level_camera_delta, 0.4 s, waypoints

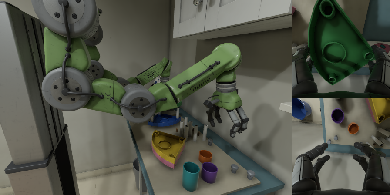R 296 264 484, 19 98 8, -40 0 91, 65, tips 18 -41 146, 18 40 146, -18 40 146, -18 -40 146. L 118 324 916, 0 100 0, -29 0 96, 126, tips 22 80 142, 18 -81 141, -18 -80 141, -18 80 142. Base. Camera 478, 0 29 96, 100 0 0

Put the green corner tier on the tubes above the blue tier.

R500500500500500500501i500500500m500500500r500500500 L501507499499500500500t492460508i506556507m506553507r507448507 B500500500
